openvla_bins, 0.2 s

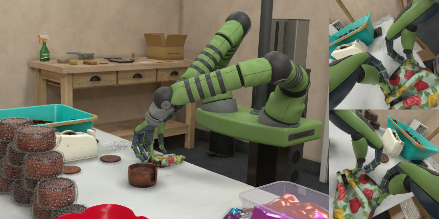R -23 155 1722, 5 99 10, -100 5 -2, 30, tips 15 18 147, 23 63 143, 6 63 143. L -56 171 1627, 8 97 22, 79 7 -61, 26, tips 15 -20 147, 23 -61 144, 6 -62 144. Camera 502, 3 -98 -19

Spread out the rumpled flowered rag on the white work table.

131 131 128 128 128 128 66 128 128 128 128 128 128 128 128 128 130 132 128 128 128 128 58 128 128 128 128 128 128 128 128 128
